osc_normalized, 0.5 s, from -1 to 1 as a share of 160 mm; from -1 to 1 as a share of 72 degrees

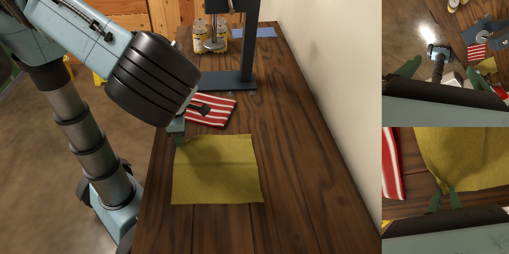R 193 -368 922, 0 0 -100, -65 -76 0, 20. L 421 -1 1375, 0 0 -100, 0 -100 0, 110. Camera -87 -791 1484, 43 55 -71, 74 -67 -7

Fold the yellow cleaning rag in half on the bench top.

[-0.154, -0.153, 0.106, 0.038, -0.038, 0.006, 0.76, 0.000, 0.000, 0.000, 0.000, 0.000, 0.000, -1.00]
